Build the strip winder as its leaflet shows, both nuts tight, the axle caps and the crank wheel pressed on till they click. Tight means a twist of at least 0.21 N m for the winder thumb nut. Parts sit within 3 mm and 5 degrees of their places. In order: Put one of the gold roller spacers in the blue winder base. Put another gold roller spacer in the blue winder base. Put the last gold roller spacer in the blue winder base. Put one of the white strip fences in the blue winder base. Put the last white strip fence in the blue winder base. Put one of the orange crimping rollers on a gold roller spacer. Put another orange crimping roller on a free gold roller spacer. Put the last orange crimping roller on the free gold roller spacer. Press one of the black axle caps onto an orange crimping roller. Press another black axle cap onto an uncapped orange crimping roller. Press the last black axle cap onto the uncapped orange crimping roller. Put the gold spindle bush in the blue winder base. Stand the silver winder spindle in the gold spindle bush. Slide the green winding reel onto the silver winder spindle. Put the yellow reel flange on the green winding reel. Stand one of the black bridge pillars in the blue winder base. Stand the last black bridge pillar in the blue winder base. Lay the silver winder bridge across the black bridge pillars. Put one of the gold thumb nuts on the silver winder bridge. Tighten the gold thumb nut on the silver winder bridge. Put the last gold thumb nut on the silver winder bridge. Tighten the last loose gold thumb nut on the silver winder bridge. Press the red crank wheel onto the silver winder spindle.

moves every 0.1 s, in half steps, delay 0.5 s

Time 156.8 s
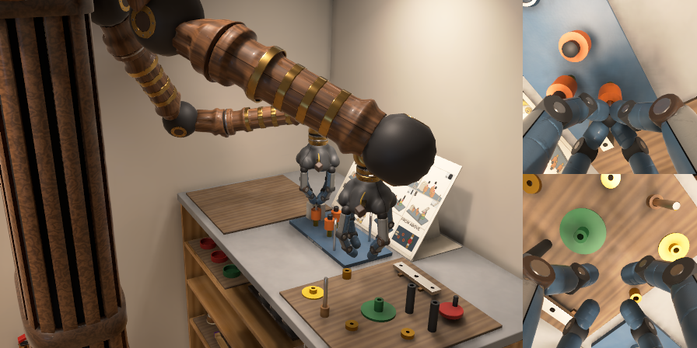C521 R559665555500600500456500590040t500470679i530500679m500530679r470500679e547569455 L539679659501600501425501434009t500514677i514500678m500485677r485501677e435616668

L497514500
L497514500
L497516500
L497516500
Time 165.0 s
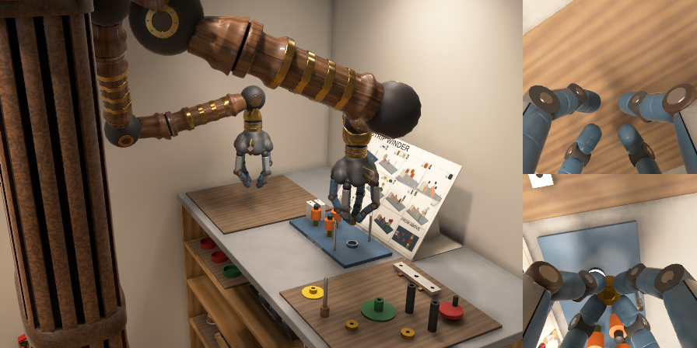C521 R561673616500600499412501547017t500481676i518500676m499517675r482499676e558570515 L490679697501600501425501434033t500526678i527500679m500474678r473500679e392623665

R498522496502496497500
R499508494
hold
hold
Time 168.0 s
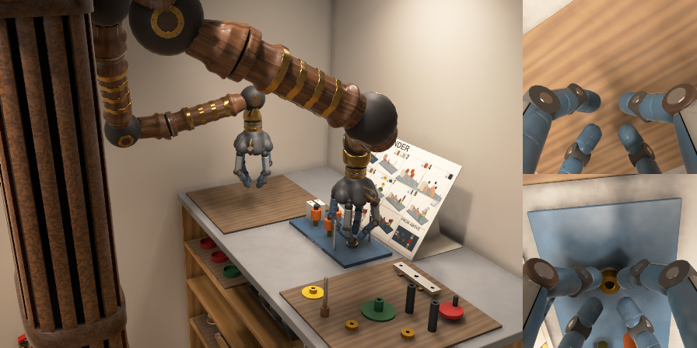C521 R564689626501600501409500541028t500476678i524500678m500523678r476500678e552577529 L490679697501600501425501434033t500526678i527500679m500474678r473500679e392623665

R468468403e510486411
R464480397e504492408
R463486396e498492409
R463492396
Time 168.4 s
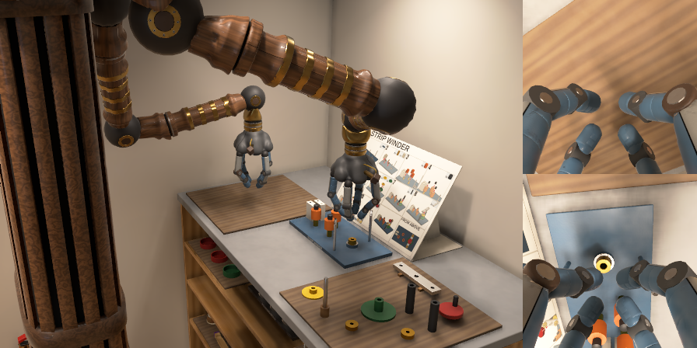C521 R562671620501600501409501541028t500476678i524500678m500524678r477500678e558568519 L490679697501600501425501434033t500526678i527500679m500474678r473500679e392623665

R463496396
R463498396
R464498397
R464498397
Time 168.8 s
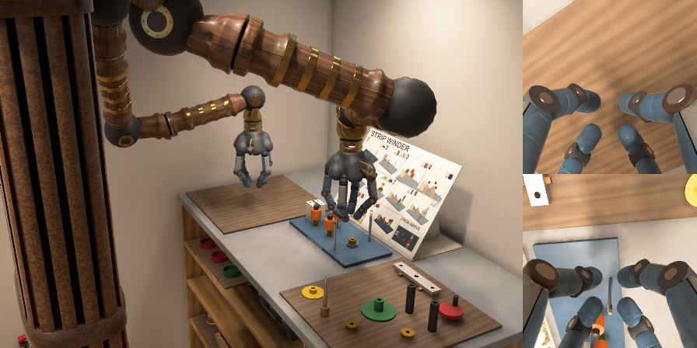C521 R555663600502600501409501541030t500475679i525500679m500525679r476500678e561565498 L490679697501600501425501434033t500526678i527500679m500474678r473500679e392623665

R463498396e475480413
R466500399
R467504404
R471512418
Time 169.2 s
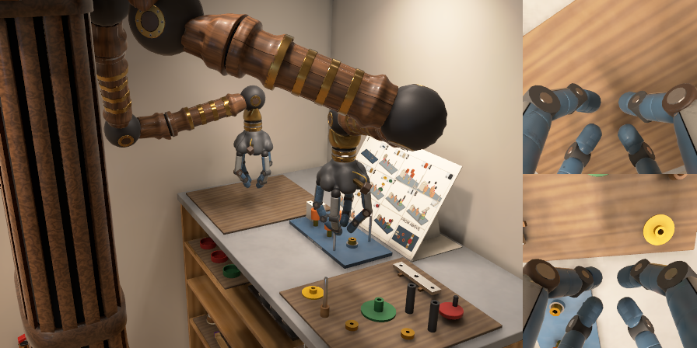C521 R547662578501600501409501541030t500475679i525500679m500525679r476500678e558563477 L490679697501600501425501434033t500526678i527500679m500474678r473500679e392623665

R477520438
R485522465
R491518485
R495510496
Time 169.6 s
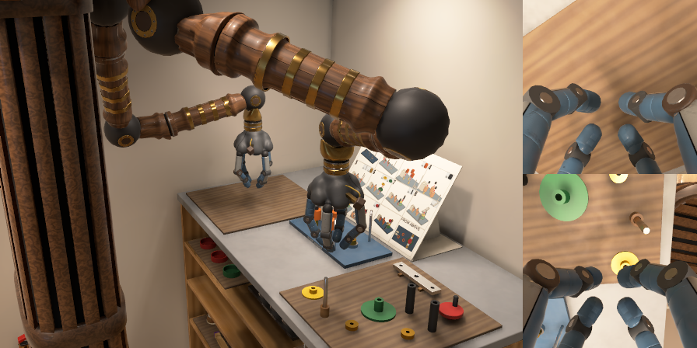C521 R540662555501600501409500541030t500475679i525500679m500525679r476500678e552559456 L490679697501600501425501434033t500526678i527500679m500474678r473500679e392623665

hold
hold
hold
hold
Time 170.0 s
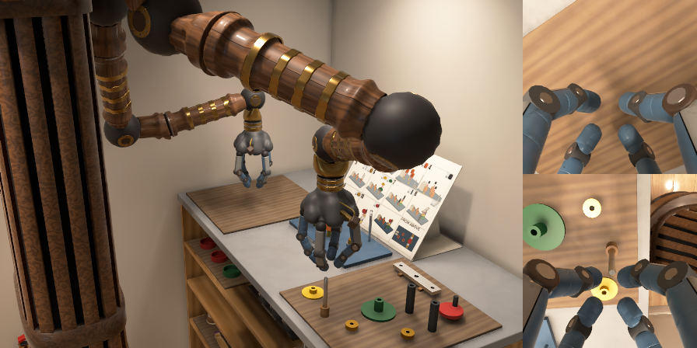C521 R535665542501600501409500541030t500475679i525500679m500525679r476500678e545558444 L490679697501600501425501434033t500526678i527500679m500474678r473500679e392623665

R498508499
R500520500
R499532502
R497538500
R497536500
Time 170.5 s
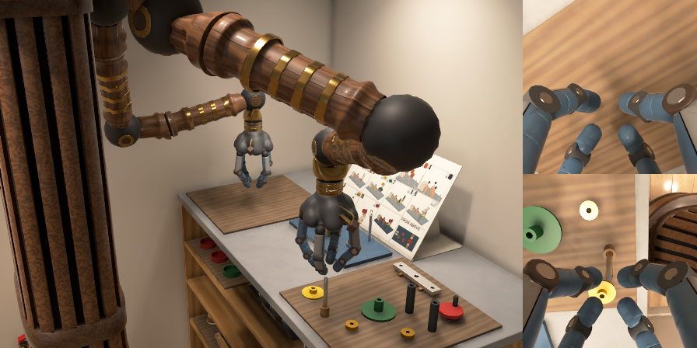C521 R535667541500600501409500541030t500475679i525500679m500525679r476500678e545559444 L490679697501600501425501434033t500526678i527500679m500474678r473500679e392623665

R497528500t500502500i497500500m500498500r501500501
R498520499t500505500i495500500m500496500r503500501
R498512499i495500500m500496500r504500500
Rt500505500i494500500m500495500r505500500
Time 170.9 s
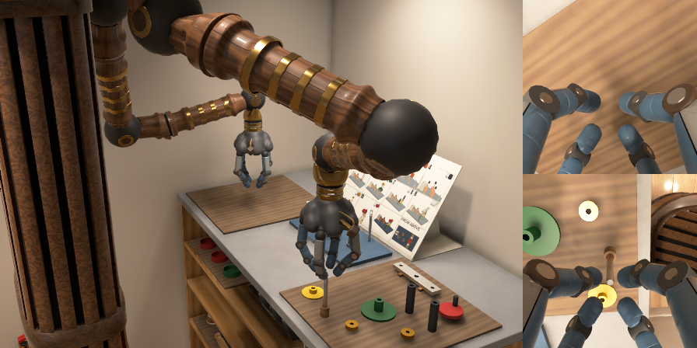C521 R535671541500600501409500541030t500475679i525500679m500525679r476500678e545561445 L490679697501600501425501434033t500526678i527500679m500474678r473500679e392623665

R497500500t500505500i494500500m500495500r505500500
Rt500505500i494500500m500495500r505500500
Rt500505500i494500500m500495500r506500500
Rt500505500i494500499m500495500r506500500
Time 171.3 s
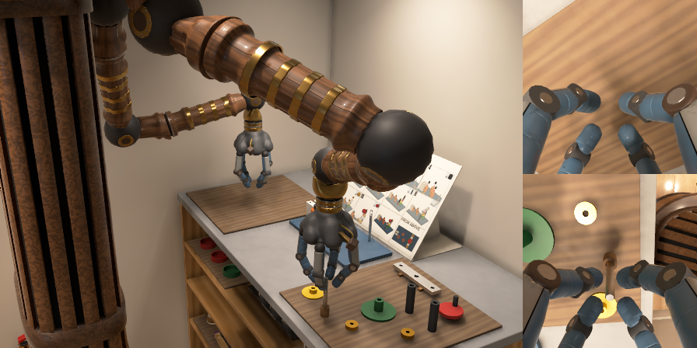C521 R535678541500600500409500541027t500477679i523500679m500524679r477500679e544565446 L490679697501600501425501434033t500526678i527500679m500474678r473500679e392623665

R498496499t500505500i493500499m500495500r506500500
R498486499t500505500i498500499m500494500r502500499
R498474499t500505497i491500495m500492496r509500495
R499454502t500514490i477500484m500478485r523500484
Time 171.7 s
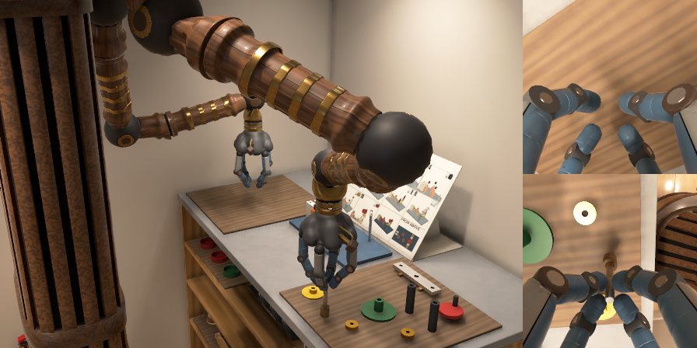C521 R535679542500600500409500541015t500484679i516500679m500518679r482500679e544566446 L490679697501600501425501434033t500526678i527500679m500474678r473500679e392623665

R503440510t500523483i465500474m500466474r535500474
R511444537t500525482i463500471m500464471r538501471
R520458565
R528474587
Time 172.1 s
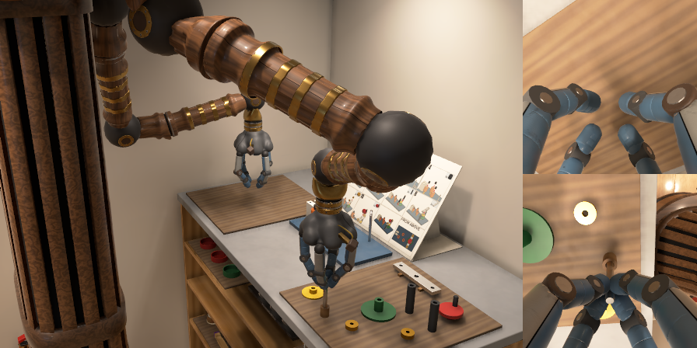C521 R535678541500600501409500541007t500488680i513500680m500514680r486500680e544565446 L490679697501600501425501434033t500526678i527500679m500474678r473500679e392623665

R532486597i464501472
R533494603
R531498602
R531500602
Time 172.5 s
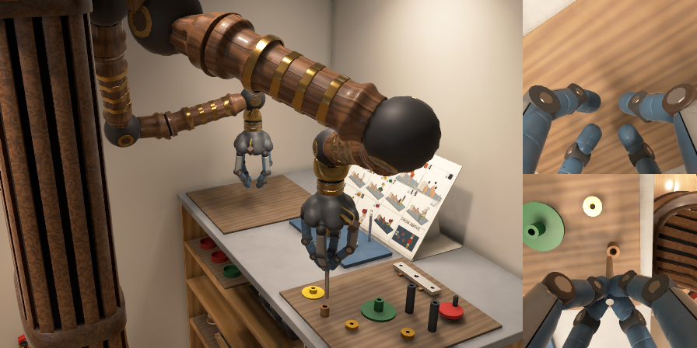C521 R536667545501600501409500541003t500490678i510500678m500512678r488499678e547560448 L490679697501600501425501434033t500526678i527500679m500474678r473500679e392623665

R533500600
R530500601
R533500600501500498500
R534498601e509500602
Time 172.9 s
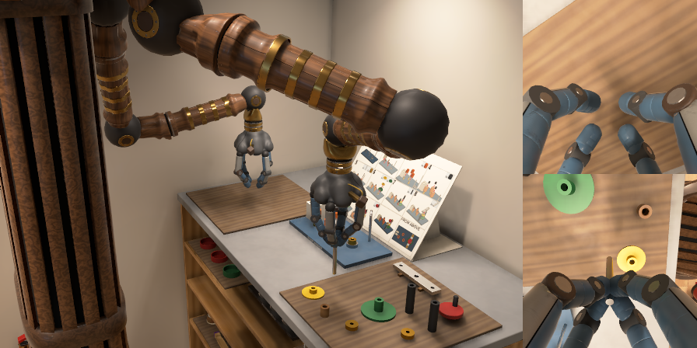C521 R543663566500600500409500541003t500490678i510500678m500512678r488499678e555562467 L491679697500600501425501434033t500526678i527500679m500474678r473500679e392623665

R534500601e503500602
R534502599e497500600
R533506593e492502596
R527512578
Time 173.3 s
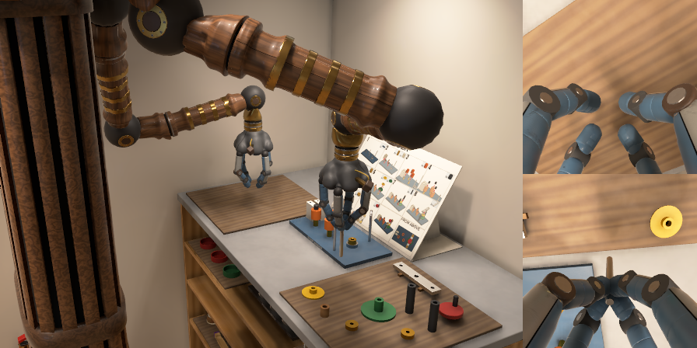C521 R551664588500600500409500541003t500490678i510500678m500512678r488499678e559565488 L490679697501600501425501434033t500526678i527500679m500474678r473500679e392623665

R521520557
R515520532
R507518511
R503510500m498464472
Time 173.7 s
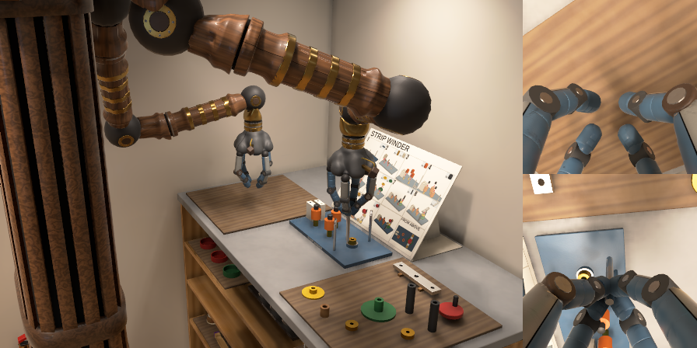C521 R558664611499600499409500541003t500490678i510500678m500512678r488499678e560565511 L490679697500600501425501434033t500526678i527500679m500474678r473500679e392623665

R501502496
hold
hold
R500504497
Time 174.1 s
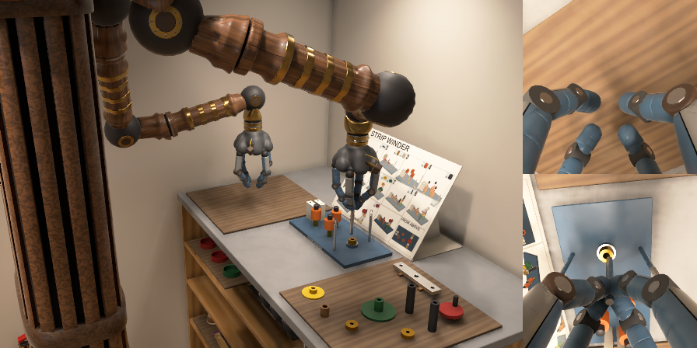C521 R563668625499600499409500541003t500490678i510500678m500512678r488499678e557567525 L490679697501600501425501434033t500526678i527500679m500474678r473500679e392623665

R499512494
R499516494
R498516496
R497522498
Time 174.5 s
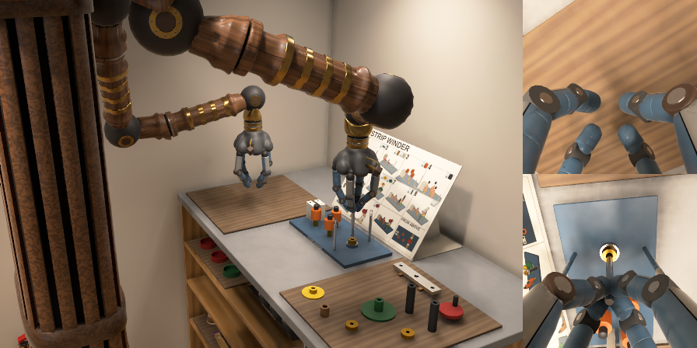C521 R564670626500600500409500541003t500490678i510500678m500512678r488499678e557568526 L490679697501600501425501434033t500526678i527500679m500474678r473500679e392623665

R500526497501500498500
R500520497
R500512497e497502510
hold
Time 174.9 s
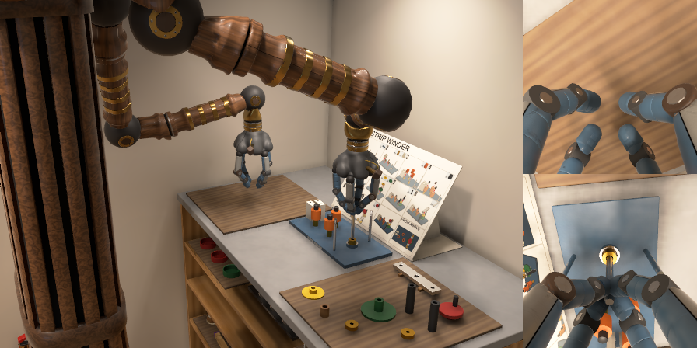C521 R564672626500600500409500541003t500490678i510500678m500512678r488499678e556569526 L490679697501600501425501434033t500526678i527500679m500474678r473500679e392623665

hold
hold
Rt500518488i472501481m498472480r529501481
Rt500506496i490500494m499490494r510500494
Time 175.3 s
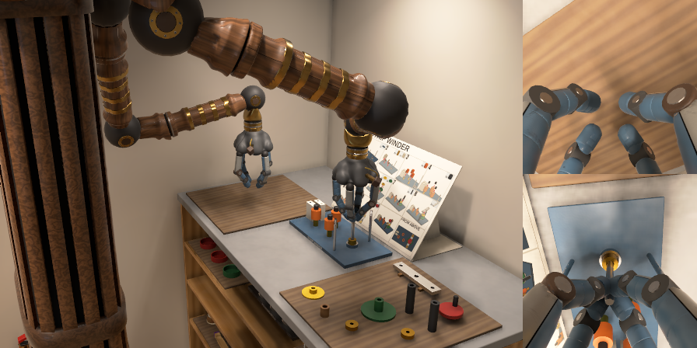C521 R564677626501600500409501541003t500490678i510500678m500512678r488499678e555572527 L490679697501600501425501434033t500526678i527500679m500474678r473500679e392623665

R498500496t500499500i501500500m500501500r499500500
Rt500499500i501500500m500501500
Rt500499500i501500500m500501500r499500500
R498500499t500498499i502500499m500502499r499500499
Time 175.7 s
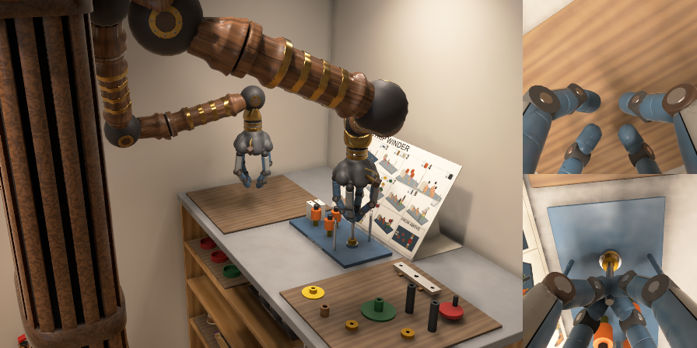C521 R564678626501600500409501541003t500490678i510500678m500512678r488499678e555571527 L490679697501600501425501434033t500526678i527500679m500474678r473500679e392623665

R498488499t500494499i507500499m500505499r495500499
R497474498t500497500i505500500m500503500r498500500
R499460492t500493501i508500501m500507501r493501501
R501454480t500489501i511500501m500510501r489501501
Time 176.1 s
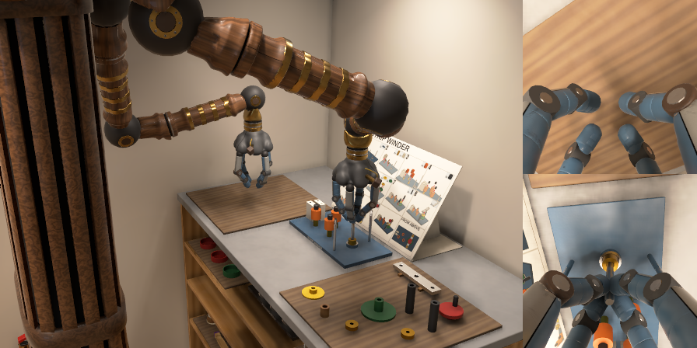C521 R564678625501600500409501541008t500488678i512500679m500515679r485499679e555571527 L490679697501600501425501434033t500526678i527500679m500474678r473500679e392623665

R502460456500502500500t500488501i512500501m500511501r489501500
R502476430m500508500r492500500e514488437
R504492408499504502500e511492422
R503504400e506498415
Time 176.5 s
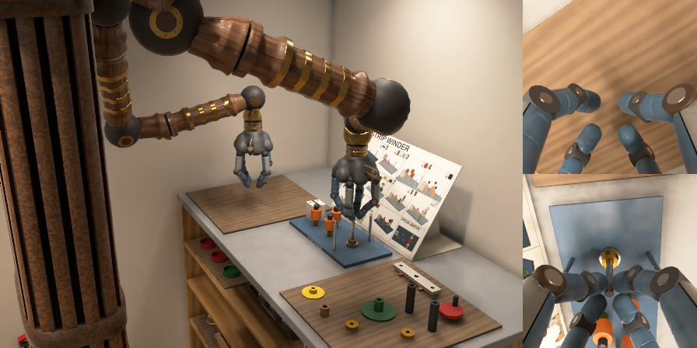C521 R563674626501600501409501541016t500483678i517500678m500518678r482499679e556571526 L490679697501600501425501434033t500526678i527500679m500474678r473500679e392623665

R503512397499502502500e501502412
R504516398499502502500
R504516398499502502500
R503516400499502502500
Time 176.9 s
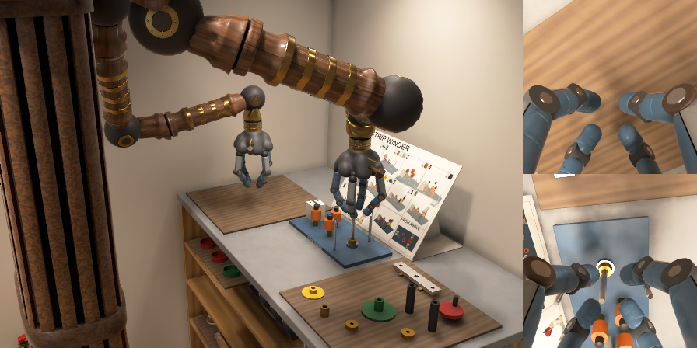C521 R564668617502600501409501542037t500471679i528500679m500528679r472500679e559567516 L490679697501600501425501434033t500526678i527500679m500474678r473500679e392623665

R504516398499502502500e485498416
R506516397499504502500e484494418
R504518396e479494417
R502520399500502500500e476496422
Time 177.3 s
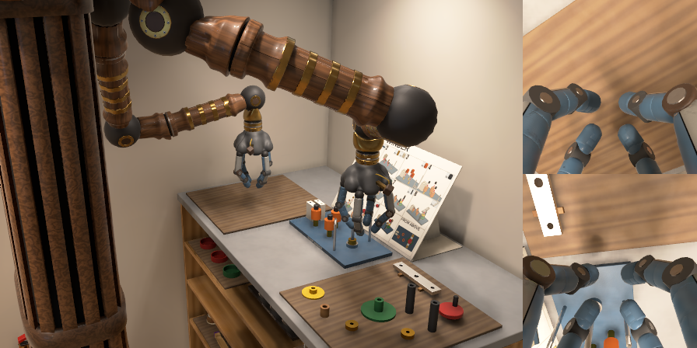C521 R565670592501600501410501544040t500470679i530500679m500530679r470500679e560567495 L490679697501600501425501434033t500526678i527500679m500474678r473500679e392623665

R502520404
R503522410500502500500
R503526426497504500500
R501528447
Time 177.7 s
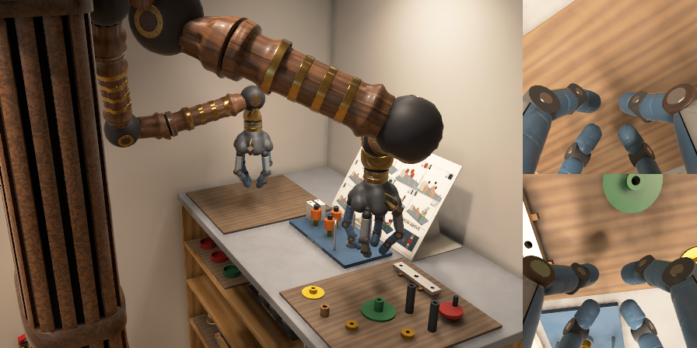C521 R567673573501600501411500546040t500470679i530500679m500530679r470500679e556567475 L490679697501600501425501434033t500526678i527500679m500474678r473500679e392623665

R500524472500502500500
R497520488500502500500
R498510496
hold
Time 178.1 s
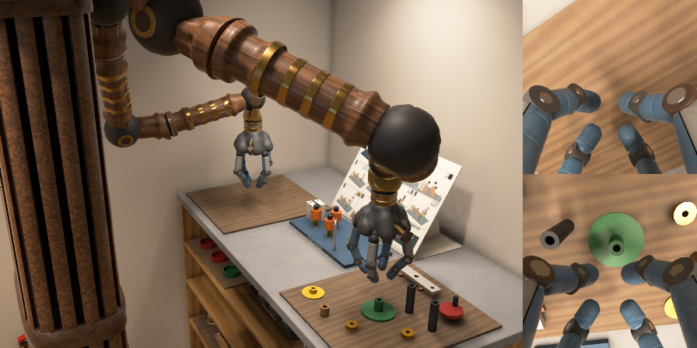C521 R568679550501600501412500547040t500470679i530500679m500530679r470500679e549566457 L490679697501600501425501434033t500526678i527500679m500474678r473500679e392623665

hold
hold
hold
hold
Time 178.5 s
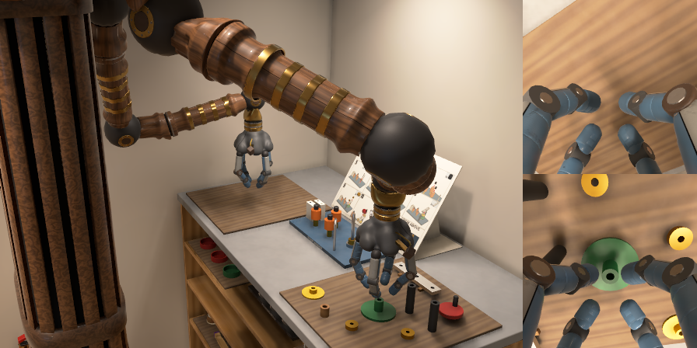C521 R568684544500600500413500549040t500470679i530500679m500530679r470500679e546568452 L490679697501600501425501434033t500526678i527500679m500474678r473500679e392623665

R497498500
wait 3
R497506500
R497516500
R497528500
R497534500
R498532499
R497526500t500503500i496500499m500497500r503500500
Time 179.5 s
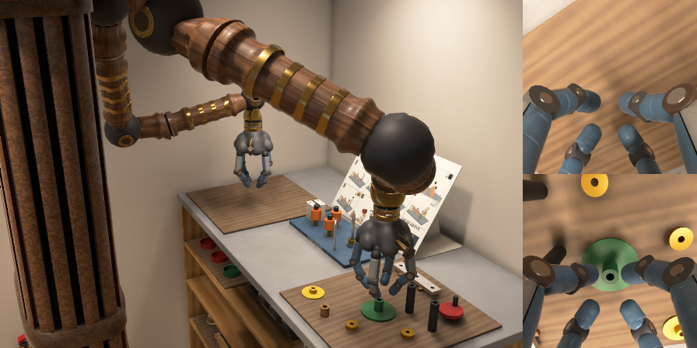C521 R568684544500600500413500549040t500470679i530500679m500530679r470500679e546568452 L490679697501600501425501434033t500526678i527500679m500474678r473500679e392623665

R497518500t500509500i490500499m500492500r509500500
R498510499t500512500i488500500m500488500r512500500
Rt500504498i494500498m500494498r506500497
Rt500512493i482500490m500482490r518500490
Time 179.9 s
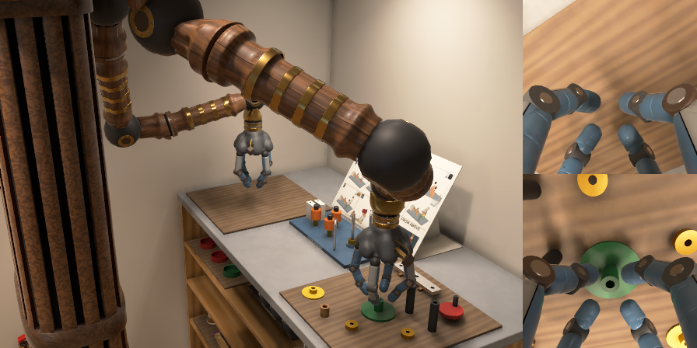C521 R568690544500600500413500549040t500470679i530500679m500530679r470500679e545571454 L490679697501600501425501434033t500526678i527500679m500474678r473500679e392623665

Rt500502500i497500500m500497500r503500500
Rt500506498i492501497m500493497r508500497
Rt500514492i479501488m500481489r520500488
R497496500t500522486i469501478m500470479r531500478
